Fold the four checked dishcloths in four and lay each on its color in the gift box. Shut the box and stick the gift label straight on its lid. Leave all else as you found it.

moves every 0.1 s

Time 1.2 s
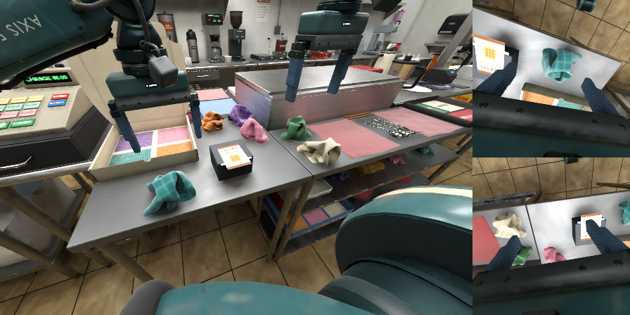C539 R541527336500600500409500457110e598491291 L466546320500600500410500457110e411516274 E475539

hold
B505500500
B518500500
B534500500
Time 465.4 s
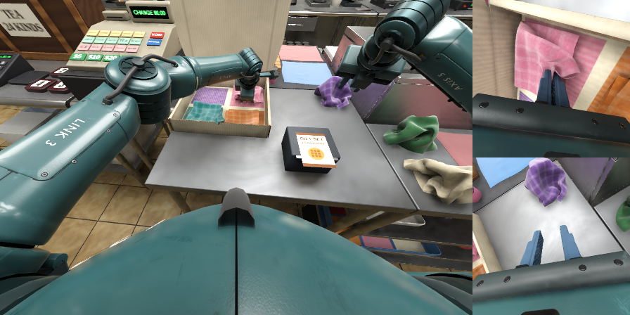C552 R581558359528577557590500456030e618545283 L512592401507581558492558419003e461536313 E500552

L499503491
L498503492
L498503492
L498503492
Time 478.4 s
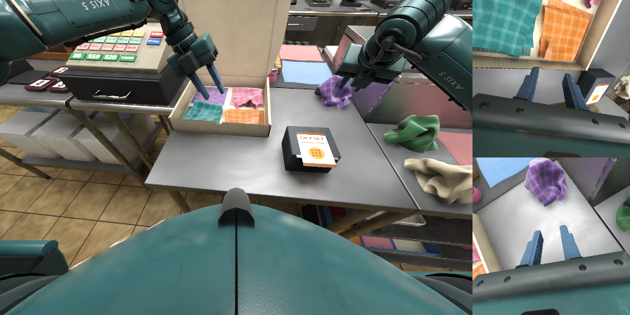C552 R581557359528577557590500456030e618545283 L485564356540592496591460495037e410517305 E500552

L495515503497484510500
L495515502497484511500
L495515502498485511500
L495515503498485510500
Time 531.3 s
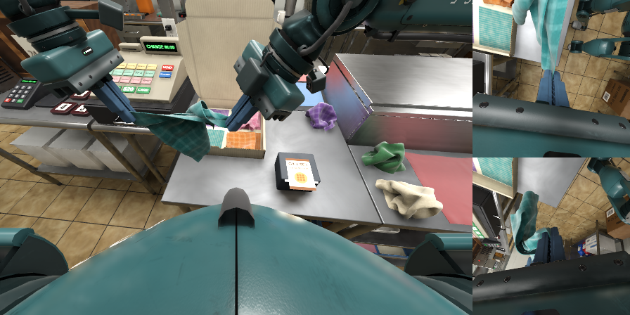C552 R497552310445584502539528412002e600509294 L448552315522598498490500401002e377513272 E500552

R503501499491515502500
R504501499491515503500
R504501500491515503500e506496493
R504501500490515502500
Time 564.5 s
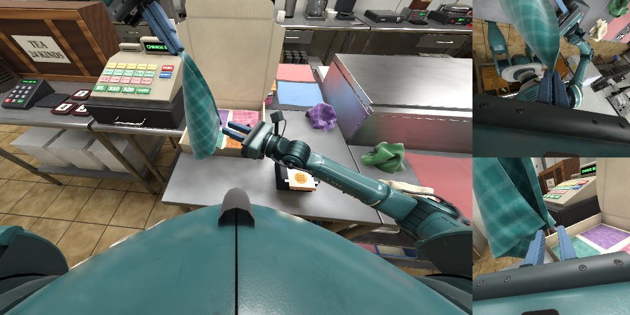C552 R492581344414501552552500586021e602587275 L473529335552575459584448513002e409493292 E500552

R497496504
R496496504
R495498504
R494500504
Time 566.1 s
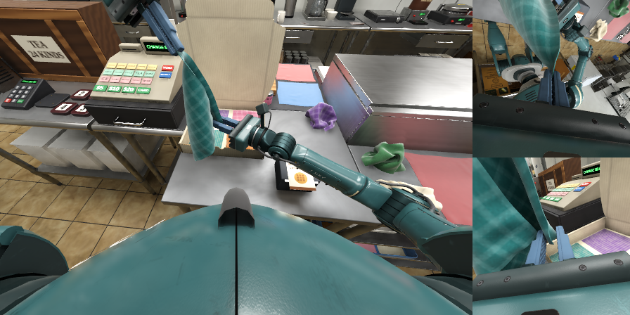C552 R484580349414501552552500586018e593589281 L473529335552575459584448513002e409493292 E500552

hold
hold
hold
hold
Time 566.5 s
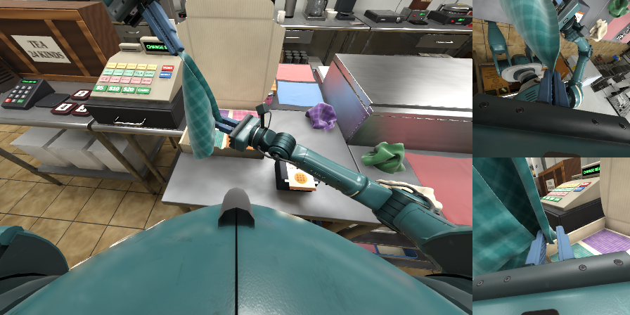C552 R484580349414501552552500586018e593589281 L473529335552575459584448513002e409493292 E500552

hold
R500500500500500500482
hold
hold
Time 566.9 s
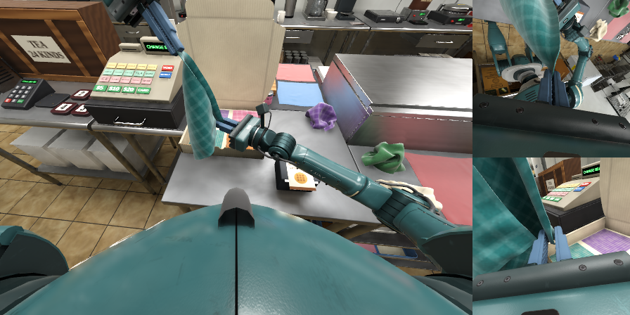C552 R484580349414501552552500586009e593589281 L473529335552575459584448513002e409493292 E500552

hold
hold
hold
hold
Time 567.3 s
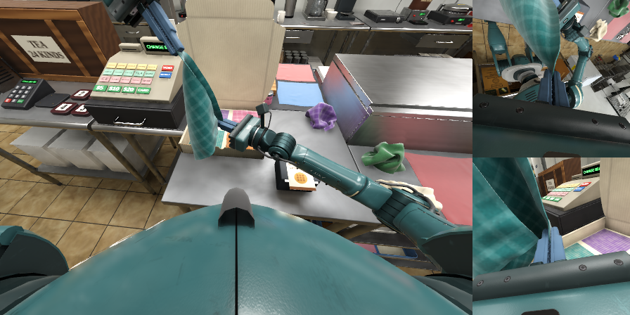C552 R484580349414501552552500586002e593589281 L473529335552575459584448513002e409493292 E500552

hold
hold
hold
hold
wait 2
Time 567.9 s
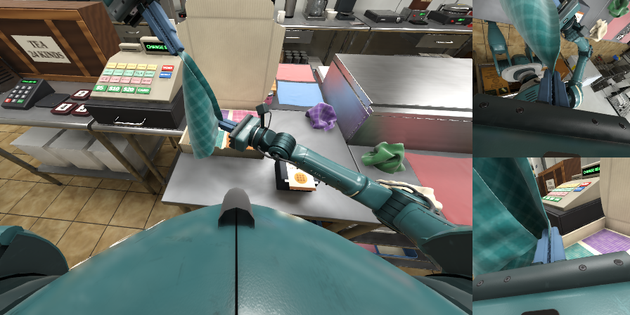C552 R484580349414501552552500586002e593589281 L473529335552575459584448513002e409493292 E500552

R501498496499499498500 L498500498503506501500
R501496491498498496500 L495501496505513503500
R501494490497497495500 L495502496506515504500
R502494491497497495500 L495502496507515504500
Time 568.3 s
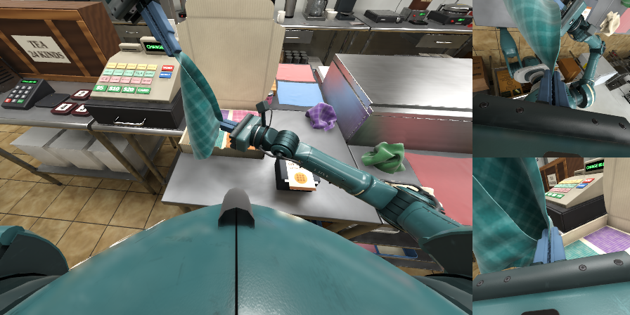C552 R484579347414505550550499587002e595587281 L471529334545578457587450500002e411492293 E500552

R502494490498497495500 L495502496507515504500
R502494489498497495500 L494501496506515505500
R501495490498497495500 L495501497506515505500
R501495491498497495500 L495501497507514504500
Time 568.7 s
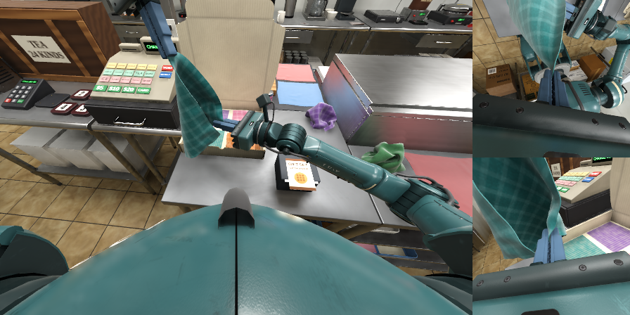C552 R485576342412514545546499589002e599582283 L469530333528586457586458473002e414491293 E500552

R501495490497497495500 L495502497507514504500
R501494489497497496500 L494501497506515504500
R501494490498497496500 L495501497506515504500
R501494490498497495500 L495501497507515504500e502493495
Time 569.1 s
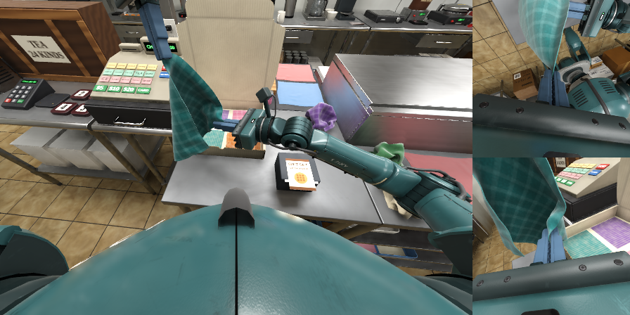C552 R486574338412522541542499591002e601578285 L466531332514591461580467450002e415489292 E500552

R502494488497496492500 L493502496508515502500e497493492
R504493487496495489500 L491504495508516500500e491495491
R505493486496495488500 L490504494508516500500e488497491
R505493486496495488500 L491504494509516500500
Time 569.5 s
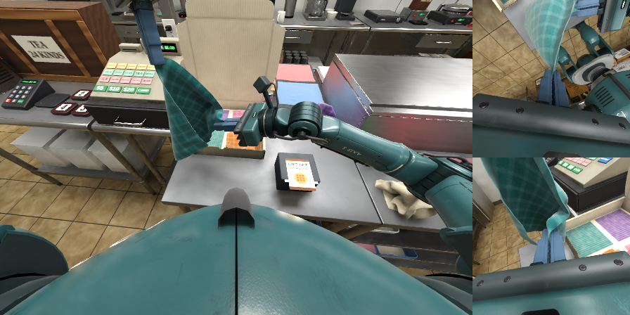C552 R487571333413534535537499593002e603570289 L463532330505595469568474432002e412487289 E500552

R505493485496494489500 L492503494509517500500
R504493486496494489500 L492502495508517500500
R505494486496495488500 L492503495508516500500
R505493486496495488500 L492504494508516499500
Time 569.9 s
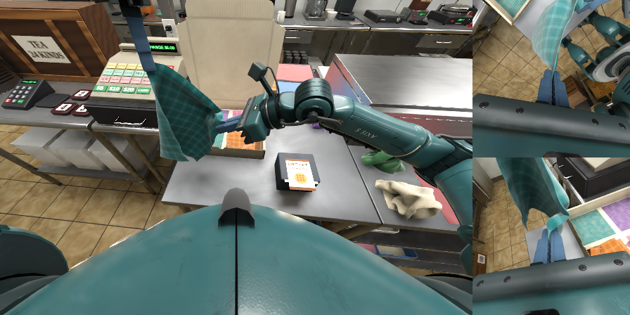C552 R489568326419553525529499596002e603561294 L459534327498599483546486412002e406487285 E500552

R505490487496495486500 L490505493508516497500
R505488487496495484500 L489508492507515495500
R506487487496495483500 L488510492506515494500
R507487486496495483500 L489509491505515494500e477511486
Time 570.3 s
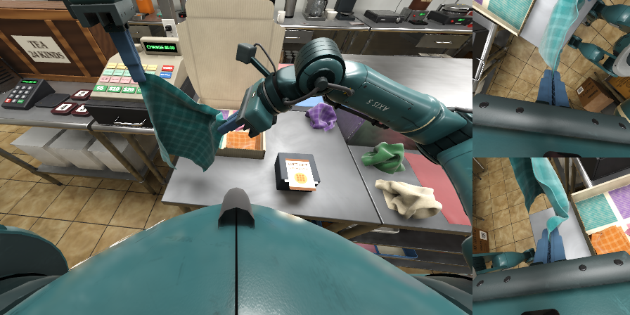C552 R492563320432571515521499598002e599550300 L455537324502600494524494403002e396491280 E500552

R507487486496495482500 L490509491505515494500
R507487487497496482500 L490510491506515494500
R506489489498497483500 L490513492504512495500
R505492490498497485500 L492516491501508495500
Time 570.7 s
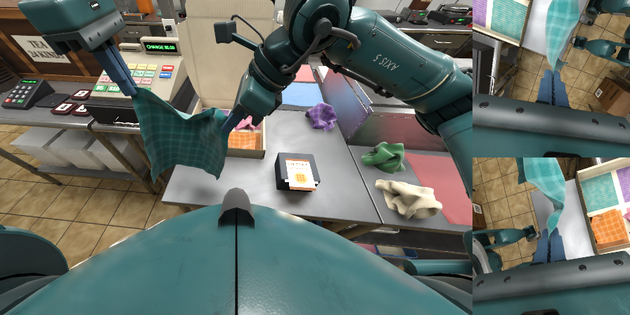C552 R495557315452587508515499599002e591537306 L450541320510599500503500400002e387497274 E500552

R506494491498497485500 L493516491499506495500
R506494491498498485500 L493516491499506494500
R505493490498498485500 L493516490500506494500
R505493491498498486500 L493514490500506495500
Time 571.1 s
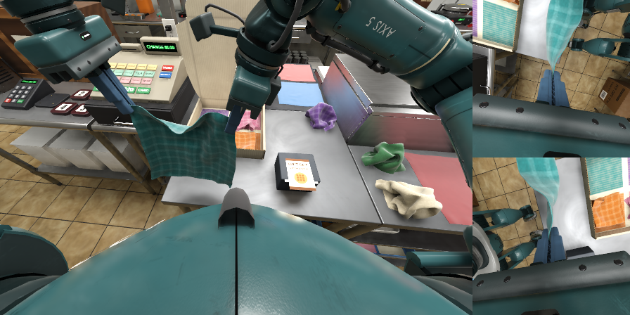C552 R497554311472596504511499599002e583528309 L447549316519598499493500400002e379505270 E500552

R504496495499498491500 L496508494
R502499498
hold
R500500500500500500500 L500500500
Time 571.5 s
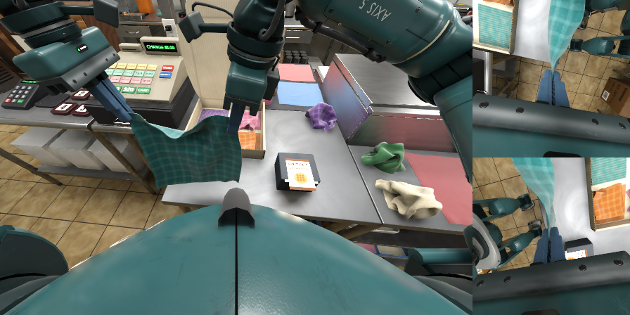C552 R498553309480598502510500600002e580525309 L446551315521598498490500400002e377508269 E500552

L499500500
hold
hold
L499500500
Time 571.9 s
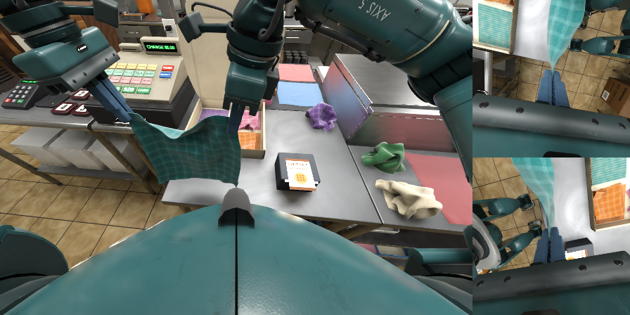C552 R498553309481598502510500600002e580525310 L446551315521598498490500400002e377508269 E500552

hold
hold
hold
hold
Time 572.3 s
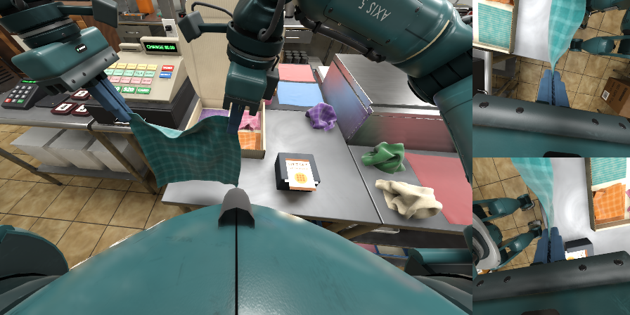C552 R498553309480598502510500600002e580525310 L446551315521598498490500400002e377508268 E500552

hold
hold
hold
hold
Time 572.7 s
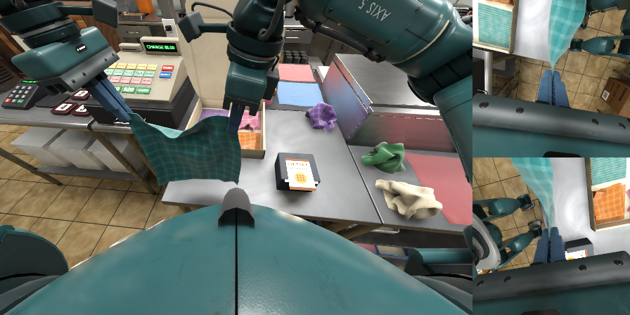C552 R498553309480598502510500600002e580525310 L446551315521598498490500400002e377508268 E500552

hold
hold
hold
hold
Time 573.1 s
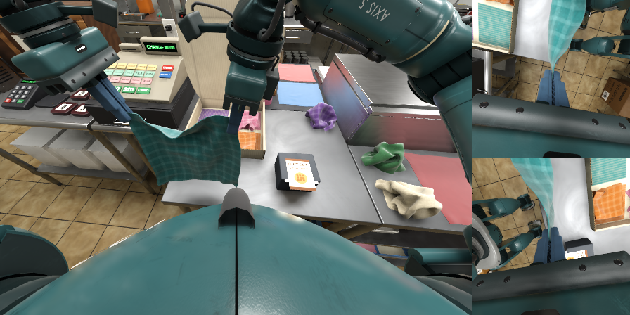C552 R498553309480598502510500600002e580525310 L446551315521598498490500400002e377508268 E500552

hold
hold
hold
hold
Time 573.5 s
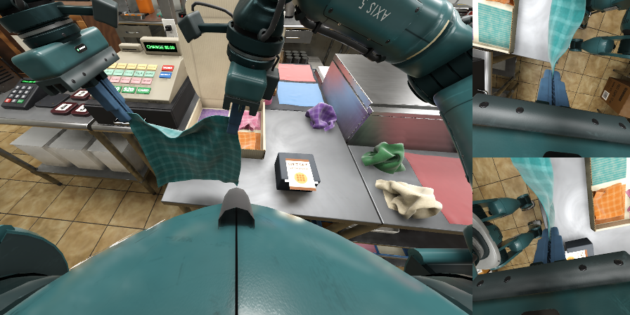C552 R498553309480598502510500600002e580525310 L446551315521598498490500400002e377508268 E500552

hold
hold
hold
hold
